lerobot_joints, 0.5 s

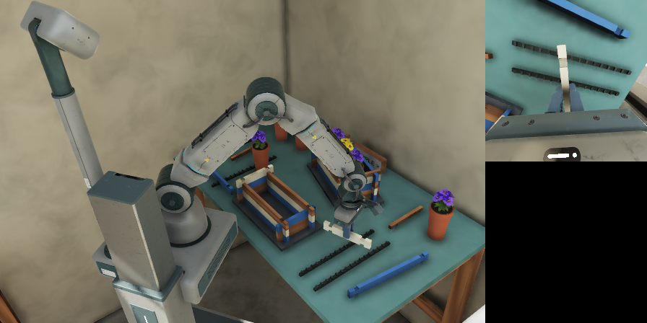R joints 70 41 3 105 -3 35 41, 252 -468 885, 0 0 -100, -96 27 0, 11. Torso joints 560. Base. Camera -766 -626 1913, 73 36 -59, 38 -92 -9
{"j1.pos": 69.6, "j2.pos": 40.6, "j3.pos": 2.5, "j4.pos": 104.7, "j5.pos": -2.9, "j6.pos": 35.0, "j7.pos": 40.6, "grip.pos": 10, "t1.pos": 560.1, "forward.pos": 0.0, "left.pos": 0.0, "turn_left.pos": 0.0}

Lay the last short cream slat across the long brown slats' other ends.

{"j1.pos": 71.8, "j2.pos": 32.3, "j3.pos": 9.7, "j4.pos": 112.5, "j5.pos": -8.4, "j6.pos": 36.3, "j7.pos": 27.0, "grip.pos": 6, "t1.pos": 560.5, "forward.pos": 0.0, "left.pos": 0.0, "turn_left.pos": 0.0}
